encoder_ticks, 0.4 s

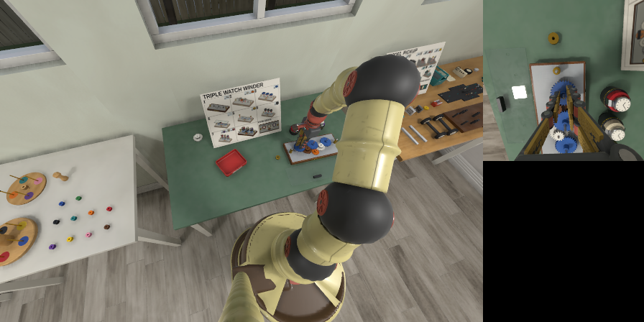R joints 20 17 36 91 0 35 61, 548 -188 66, 0 0 -100, 99 14 0, 13. Torso joints 254. Base. Camera 43 183 887, 47 -4 -88, -9 -100 0
2277,2245,2460,3082,2050,2450,2747,13,254,0,0,2048

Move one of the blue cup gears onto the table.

2278,2236,2456,3086,2050,2460,2746,9,254,0,0,2048
